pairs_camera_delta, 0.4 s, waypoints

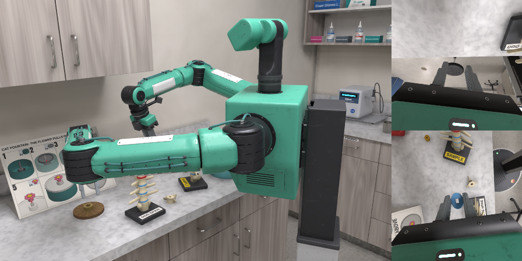R -178 40 1350, 26 82 50, 71 18 -68, 26. L -364 218 1154, 22 96 -15, 90 -14 41, 38. Base. Camera 679, -3 -96 -28

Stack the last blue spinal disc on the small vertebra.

R: position x=-25 y=+31 z=-112 rotation rx=+0.1 ry=+0.5 rz=+0.1 grip=-7 | L: position x=+0 y=+0 z=-1 | base forward=+0 left=+0 turn_left=+0.0
